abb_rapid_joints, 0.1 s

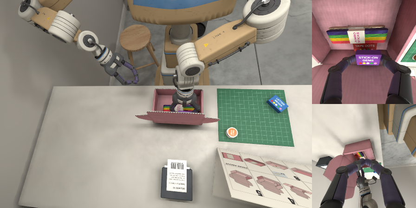R joints 62 59 -63 129 -67 -7 -7, 342 -188 970, 19 52 -83, -94 35 1, 0, tips 0 -4 146, 0 7 147. L joints 87 -8 -110 68 -64 -13 78, 458 19 874, 30 -4 -95, -1 100 -5, 54, tips 0 46 146, 0 -24 147. Torso joints 551. Base. Camera 659 20 1573, -33 -16 -93, -8 99 -15
T_ROB_R: MoveAbsJ [62.3,58.6,-63.2,128.6,-66.6,-7.0,-7.0], vmax, fine, tool0;
T_ROB_R: g_MoveTo 0.0;
T_ROB_R: Set_thumb [0.0,-3.9,145.6];
T_ROB_R: Set_index [0.0,7.1,146.8];
T_ROB_L: MoveAbsJ [86.7,-8.0,-110.3,68.4,-63.8,-13.2,78.1], vmax, fine, tool0;
T_ROB_L: g_MoveTo 53.7;
T_ROB_L: Set_thumb [0.0,45.8,145.9];
T_ROB_L: Set_index [0.0,-24.5,146.5];
Set_torso [551.3];
Set_base [0.0,0.0,0.0];

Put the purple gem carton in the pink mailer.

T_ROB_R: MoveAbsJ [62.3,58.6,-63.2,128.6,-66.5,-7.0,-7.1], vmax, fine, tool0;
T_ROB_R: Set_thumb [0.0,6.9,140.0];
T_ROB_R: Set_index [0.0,-11.7,137.6];
T_ROB_L: MoveAbsJ [86.5,-7.9,-110.4,68.6,-63.5,-13.8,78.2], vmax, fine, tool0;
T_ROB_L: g_MoveTo 39.0;
T_ROB_L: Set_thumb [0.0,30.3,144.8];
T_ROB_L: Set_index [0.0,-4.8,139.5];
